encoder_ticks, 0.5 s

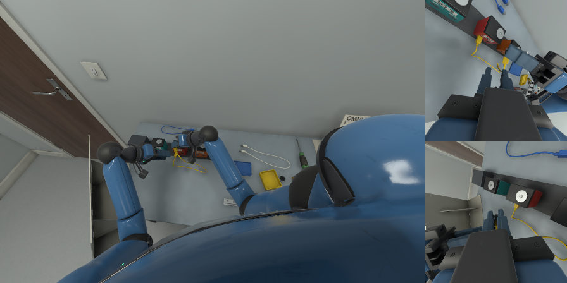R joints -13 4 118 29 -81 24, 524 -4 960, 46 60 -65, 9 -77 -64, 11. L joints -3 9 118 42 -108 16, 480 54 971, 14 -65 -75, -17 -76 62, 23. Torso joints 667. Base. Head -22 56. Camera 95 -26 1580, 51 -20 -83, -37 -93 0
1900,2090,3389,2378,1126,2325,11,2017,2150,3388,2529,816,2233,23,667,0,0,2048,1803,2690

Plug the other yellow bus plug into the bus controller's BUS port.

1902,2057,3376,2434,1208,2306,0,1982,2137,3328,2550,897,2234,23,667,0,0,2048,1803,2690
